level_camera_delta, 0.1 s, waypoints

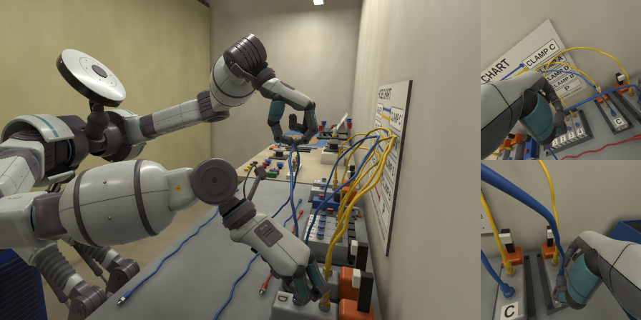R 112 356 483, 32 92 23, 59 0 -81, 10, tips 24 37 133, 28 79 135, 9 54 91. L 135 125 722, 8 100 -1, -97 8 24, 0, tips 24 -47 134, 28 -66 136, 9 -56 78. Base. Camera 433, 0 22 98, 100 -1 0

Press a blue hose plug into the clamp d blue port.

R501501500500500500499t500501500i499499500m500500501 L500500500t501491495i501508496m500500501 B500500500
